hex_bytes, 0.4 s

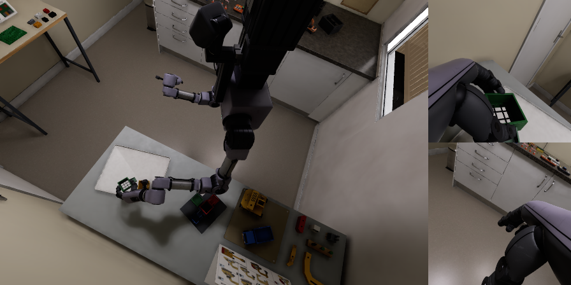R -134 1161 968, -16 99 6, 36 0 93, 96, tips 15 -12 123, 26 105 124, 5 106 125, -16 106 122, -40 102 103. L -314 1143 259, -49 57 66, 80 0 59, 49, tips 15 -14 124, 23 -78 125, 5 -78 125, -12 -43 56, -28 -40 51. Base. Camera 1252, 13 90 43, 99 -14 0

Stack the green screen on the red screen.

800800800800800800000800800800800800800800800800800800800800800800800800800800800800A358008008008008008008008008008008008008008008006876838A3
